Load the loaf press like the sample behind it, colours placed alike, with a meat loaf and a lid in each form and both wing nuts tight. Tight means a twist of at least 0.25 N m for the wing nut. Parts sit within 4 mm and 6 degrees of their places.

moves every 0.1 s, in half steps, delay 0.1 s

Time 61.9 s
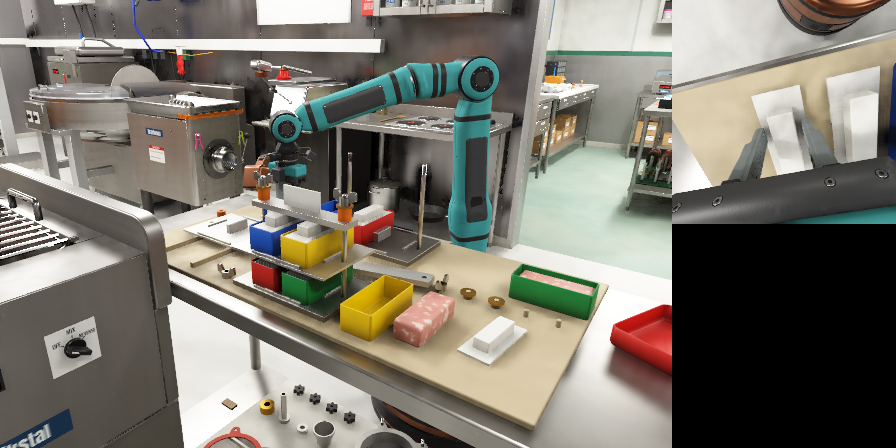C519 R466606587500600500579500439044

R502498502500500500462
hold
hold
hold
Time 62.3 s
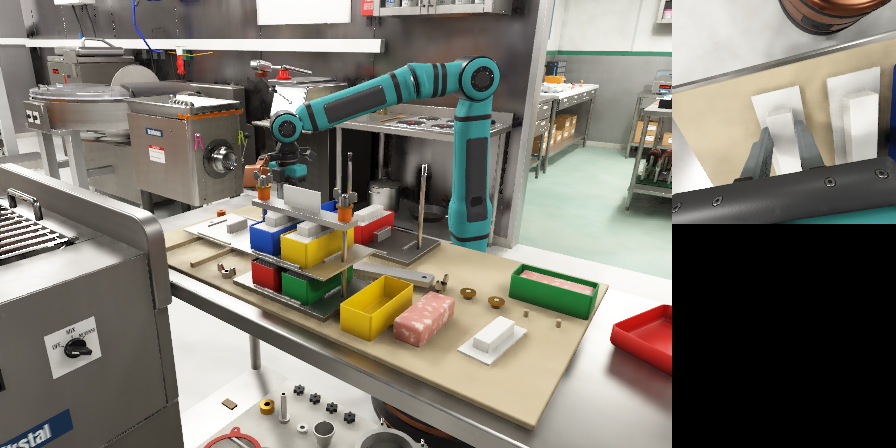C519 R466606587500600501579500439027

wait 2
R502488500
R504474498
R514438484498496500500
R529408471498490500500
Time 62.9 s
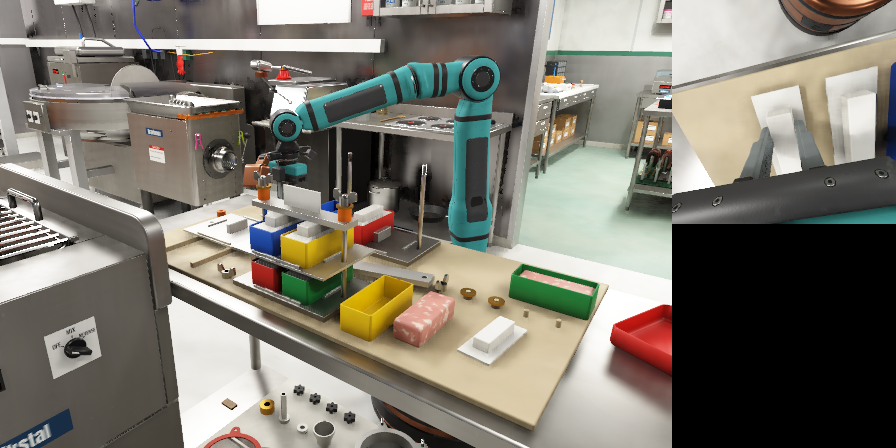C519 R466603587500600501579500439027

R547386457500484500500
R556384448500482500500
R560388444500482500500
R560394442498480500500
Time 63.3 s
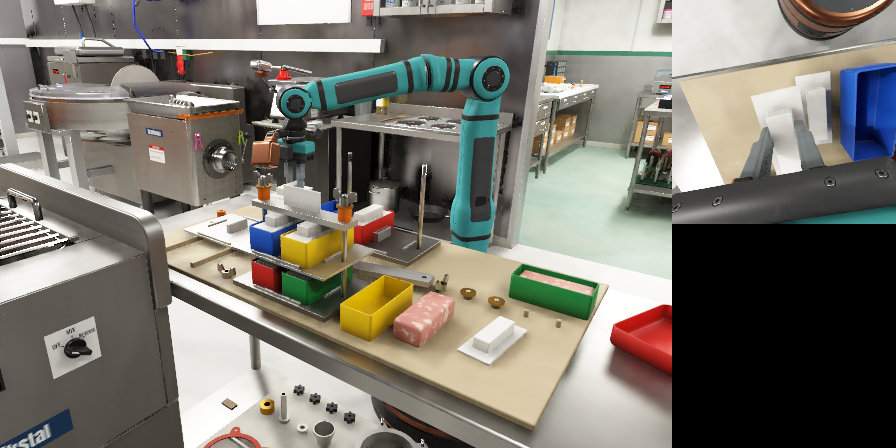C519 R474583579500600501585501447027

R560394440498480500500
R560394440498480498500
R562396438500480498500
R562398438500480498500
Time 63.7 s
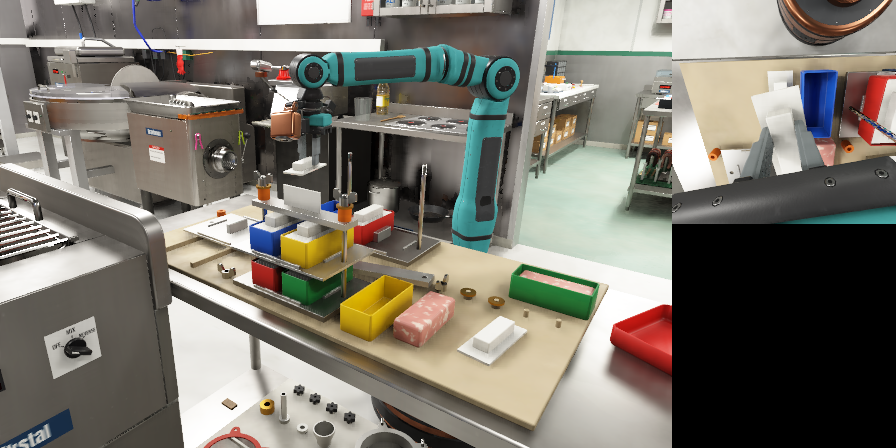C519 R485564568500600500591500458027

R564402438500478500500
R564406440498478500500
R570428432498476498500
R579456420498474498500
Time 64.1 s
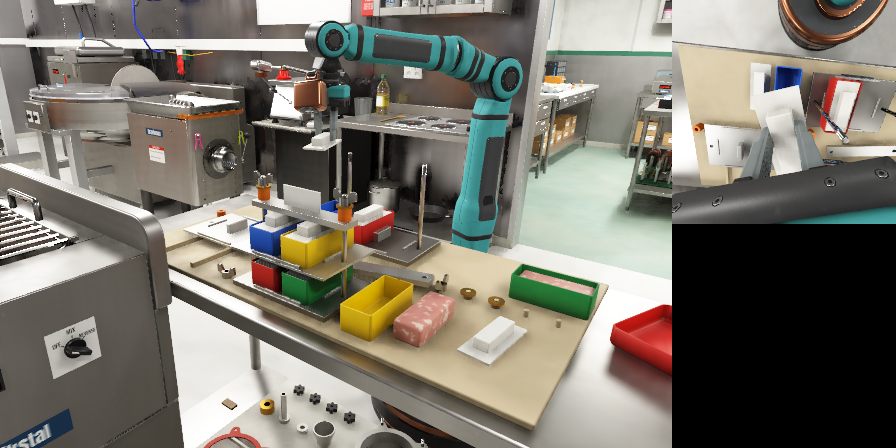C519 R496547556499600500596501471027

R585482411500470498500
R589492407500468500500
R593496405498468498500
R595496405498468498500
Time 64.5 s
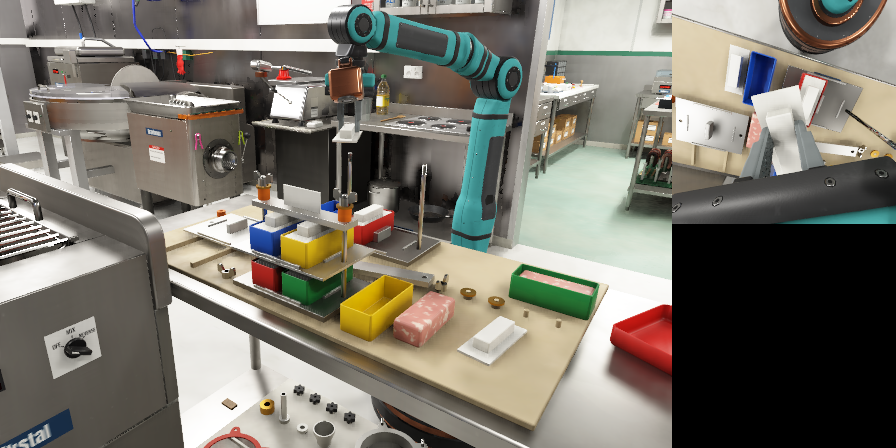C519 R512543540499600501600501490027

R595498405498468498500
R595500407498468498500
R593502407498468498500
R591502407498468498500
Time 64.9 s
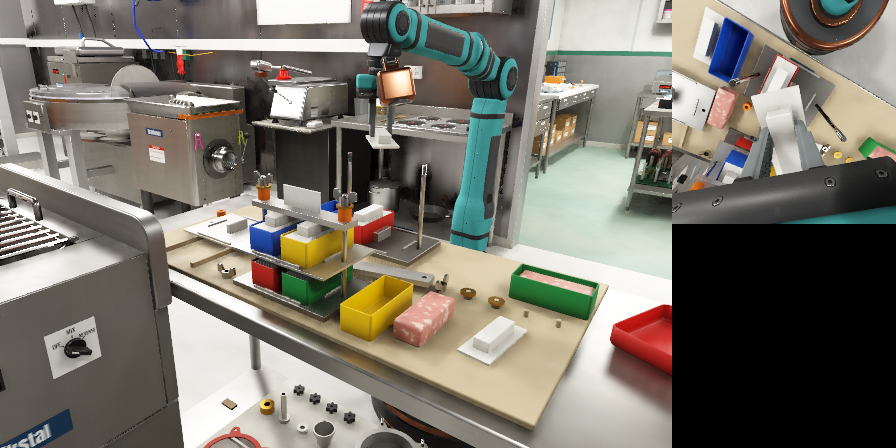C519 R527543525500600501600500508027

R593502407498468498500
R593500407498468498500
R595502405498468498500
R593510405498470500500
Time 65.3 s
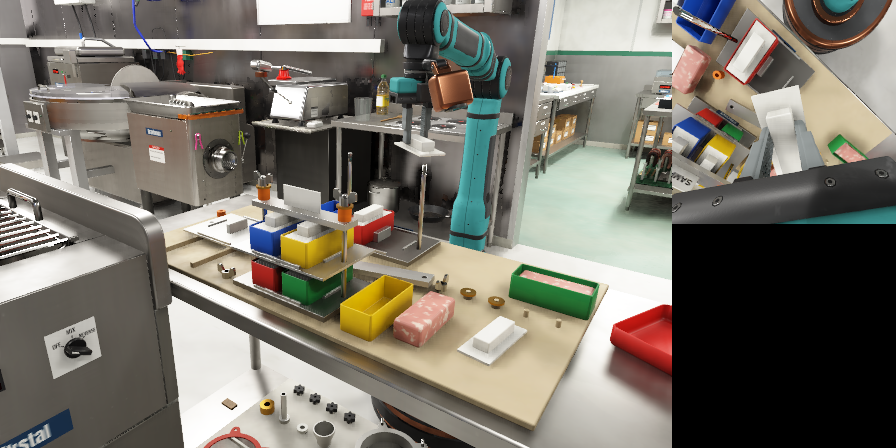C519 R546543505500600501595500531027

R589534409498470498500
R583554415498472498500
R579568420500472498500
R576572424500474498500
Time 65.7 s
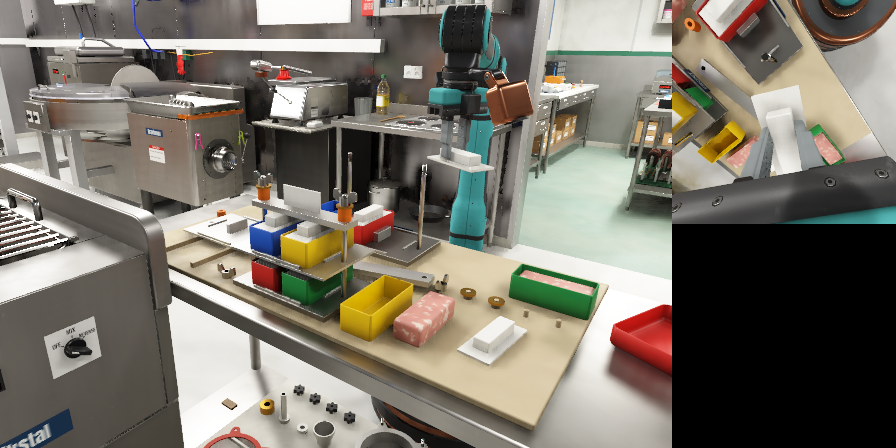C519 R562550489500600500587500549027

R576574424498474498500
R578574422498474498500
R578574422498474500500
R576574424498474500500
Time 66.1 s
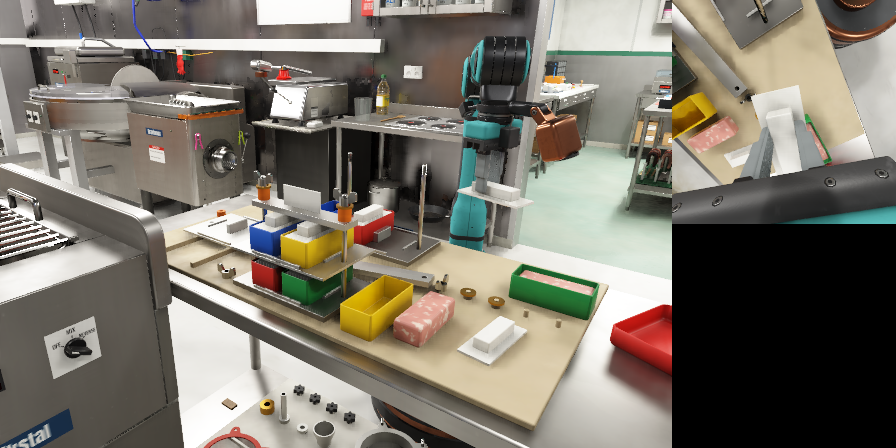C519 R576563475500600500578500563027

R574576428498474498500
R570580432500474498500
R566590436500476498500
R558594444498480500500
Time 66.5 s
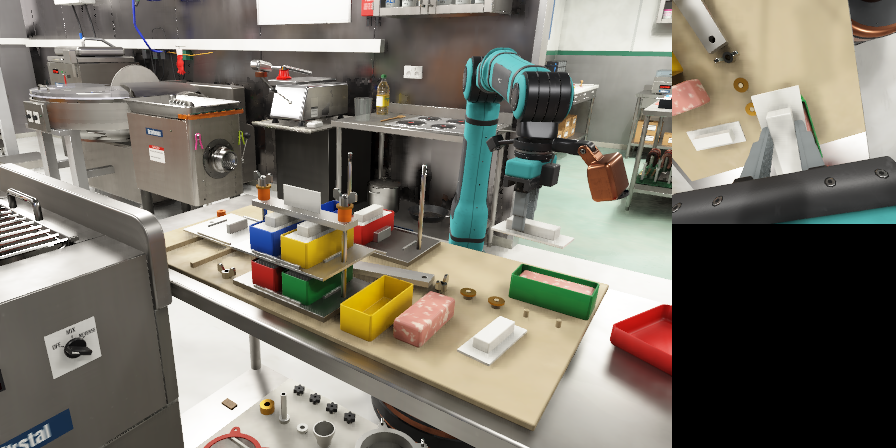C519 R589578461500600500567500575027

R537568465498488500500
R516532485
hold
hold
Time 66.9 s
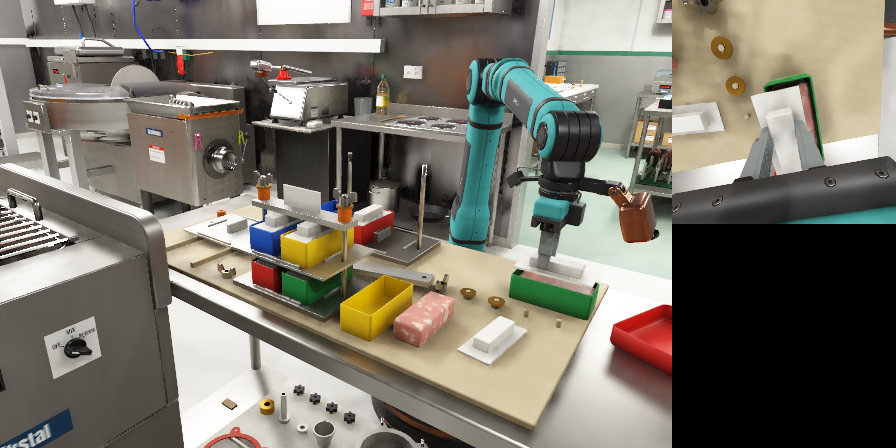C519 R596589455500600500561500579027

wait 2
R500498502
hold
R498496504
hold
